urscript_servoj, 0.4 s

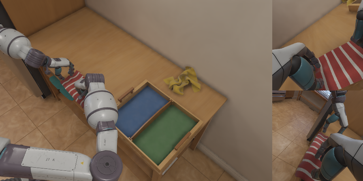R joints 99 52 -81 114 96 -56 -36, 602 -79 54, 0 0 -100, -1 100 0, 35, tips 22 30 153, 30 85 154, 6 86 154. L joints 108 54 -97 131 37 -78 86, 615 133 55, 0 0 -100, -100 0 0, 35, tips 21 -30 153, 30 -86 155, 6 -86 154. Torso joints 410. Base. Camera 305 -816 1114, 41 42 -81, 71 -71 -1
servoj([1.7210, 0.9032, -1.4194, 1.9882, 1.6706, -0.9832, -0.6205]) # right
rq_move(180) # right
set_thumb([0.022, 0.030, 0.153]) # right
set_index([0.030, 0.085, 0.154]) # right
set_middle([0.006, 0.086, 0.154]) # right
servoj([1.8799, 0.9362, -1.6852, 2.2906, 0.6481, -1.3589, 1.4942]) # left
rq_move(179) # left
set_thumb([0.021, -0.030, 0.153]) # left
set_index([0.030, -0.086, 0.155]) # left
set_middle([0.006, -0.086, 0.154]) # left
set_torso([0.410])
set_base([0.000, 0.000, 0.0000])

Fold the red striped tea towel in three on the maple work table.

servoj([1.7204, 0.8587, -1.4106, 1.9125, 1.6876, -0.9981, -0.6568]) # right
rq_move(181) # right
servoj([1.8829, 0.9292, -1.6813, 2.2249, 0.6642, -1.3133, 1.4552]) # left
set_thumb([0.021, -0.031, 0.153]) # left
set_index([0.030, -0.085, 0.155]) # left
set_torso([0.412])
set_base([-0.023, -0.007, 0.0026])
